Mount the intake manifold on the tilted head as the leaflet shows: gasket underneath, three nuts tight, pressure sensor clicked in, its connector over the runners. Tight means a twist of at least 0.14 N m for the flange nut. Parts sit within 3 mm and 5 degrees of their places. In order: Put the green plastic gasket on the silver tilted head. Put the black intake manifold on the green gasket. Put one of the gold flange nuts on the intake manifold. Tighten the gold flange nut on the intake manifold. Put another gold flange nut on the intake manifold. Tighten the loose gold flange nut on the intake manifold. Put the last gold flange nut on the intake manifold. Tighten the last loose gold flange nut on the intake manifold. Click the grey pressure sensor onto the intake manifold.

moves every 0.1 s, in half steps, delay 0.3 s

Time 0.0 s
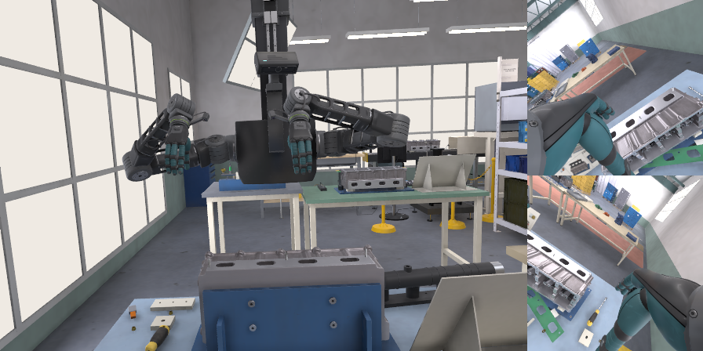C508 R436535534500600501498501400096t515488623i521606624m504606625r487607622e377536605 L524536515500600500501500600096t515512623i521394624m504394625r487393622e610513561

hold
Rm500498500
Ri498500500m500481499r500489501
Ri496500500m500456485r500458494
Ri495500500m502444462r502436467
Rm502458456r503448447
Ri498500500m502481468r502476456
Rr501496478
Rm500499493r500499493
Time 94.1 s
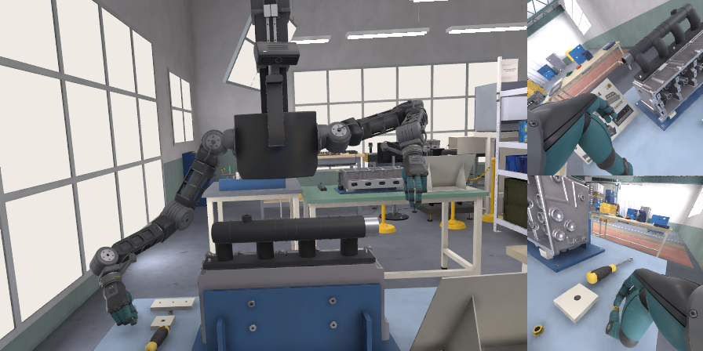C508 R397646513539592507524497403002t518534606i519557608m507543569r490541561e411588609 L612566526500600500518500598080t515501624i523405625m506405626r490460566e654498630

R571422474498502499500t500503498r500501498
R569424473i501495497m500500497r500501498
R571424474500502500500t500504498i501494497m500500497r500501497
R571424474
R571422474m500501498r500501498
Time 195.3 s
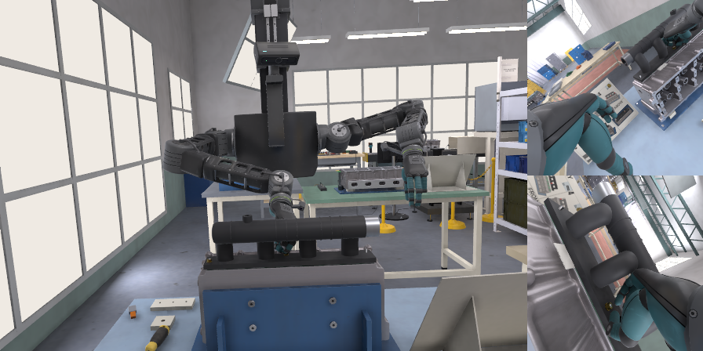C508 R508588478468588465534477409004t517533607i518561608m506543574r490540566e431526547 L612566526500600500518500598080t515501624i523405625m506405626r490460566e654498630

R522498507517478447500e441514522
R526500507523478448500t503501499i499501500e451514521
R519504515539488473500t507501499i499502500e480506509
R511510524553498503500t508502499r499500500e512504496
R498508515537504531500t504501499e536492485
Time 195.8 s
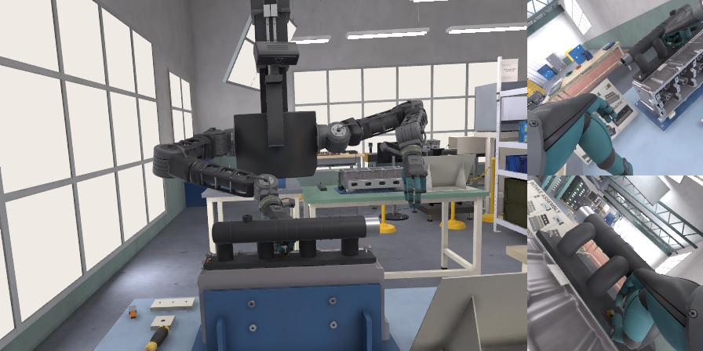C508 R511589478502593463533465412005t511532607i519560608m506543574r490540566e422529551 L611566526500600500518500598080t515501624i523405625m506405626r490460566e654498630

R482502503508506548500t500501500e549478479
R475500494485506557500t499500500i500499500e557470477
R470500491477506559500
R481496488475504539500r501500500
R496494488469504511500i501497499
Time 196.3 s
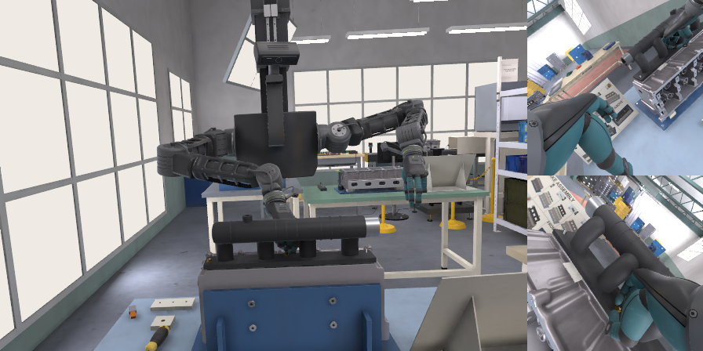C508 R511590482487598486535491407006t518533606i517564609m506543574r489540566e425528549 L612566526500600500518500598080t515501624i523405625m506405626r490460566e654498630

R499496490476502497500i500499499
hold
hold
R501496491484500495500
R504494486474498486500
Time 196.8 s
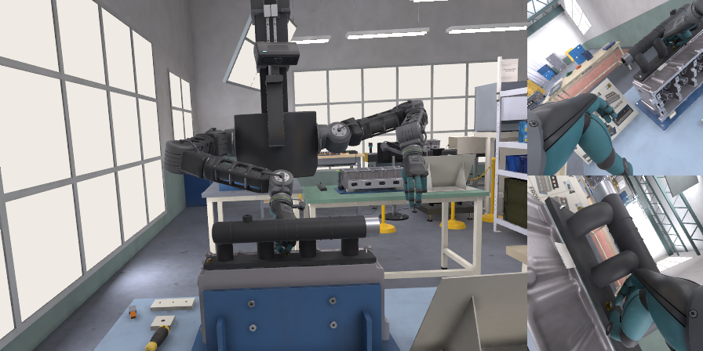C508 R508589479468589467534478409004t517533606i518561608m506543574r490540566e431526547 L612566526500600500518500598080t515501624i523405625m506405626r490460566e654498630

R510496495487492468500e467510510
R516498505508484453500
R522498507518478445500
R525498506523480448500t504501500i500501501
R519504515539490473500r499500500e483508508
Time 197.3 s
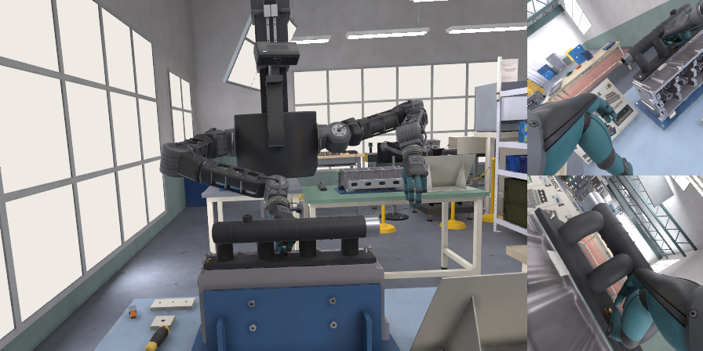C508 R509588477482589458533465412004t515532606i518560607m506543574r490540566e428528548 L612566526500600500518500598080t515501624i523405625m506405626r490460566e654498630

R511508524553496503500i499502501e513498494
R499508516538502529500t505501499e536494485
R483502501506506546500t501500500e549480479
R478500493485506557500t499500500i500500499
R472500492480506558500i500498499
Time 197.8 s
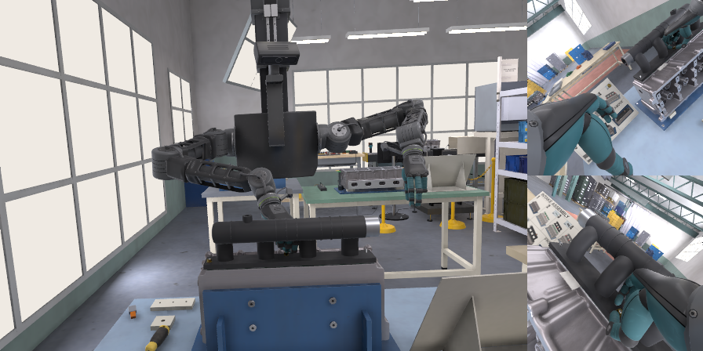C508 R513590482505599487535486407004t518533607i518561608m506543574r490540566e420530551 L612566526500600500518500598080t515501624i523405625m506405626r490460566e654498630

R481496493475506536500i500497499r501500500
R496494488469504508500
R499494490476502497500
R499498494
Ri500499500
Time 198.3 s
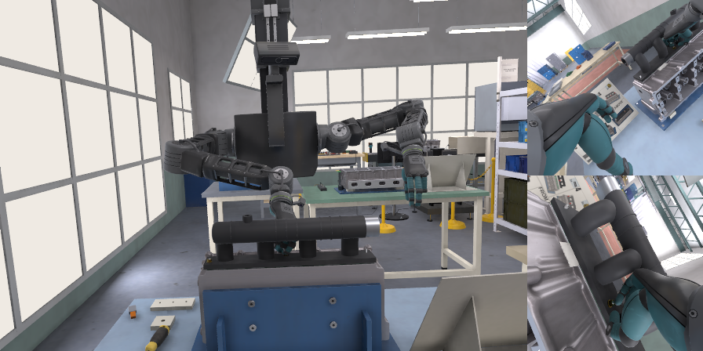C508 R507589480466590473534485407004t517533607i518562608m506543574r490540566e431526547 L612566526500600500518500598080t515501624i523405625m506405626r490460566e654498630

Ri500501500
Ri500501500
Ri500500499r500501501
Ri500499500
R502500501502496489500
R506502502506494480500e474498507
R510502504507492474500
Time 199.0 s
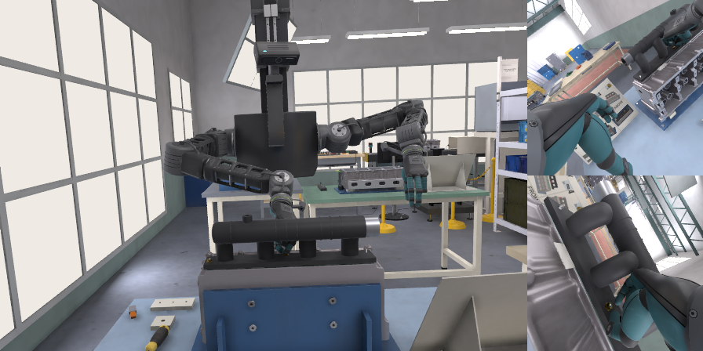C508 R508589479467588466534478409004t517533607i518562608m506543574r490540566e431527547 L612566526500600500518500598080t515501624i523405625m506405626r490460566e654498630

R511502505507490474500r499500500
R508504503511494483500
R504504500512498496500r500499500
R503502499512498503500
R502502501513498506500t500503500i500496500
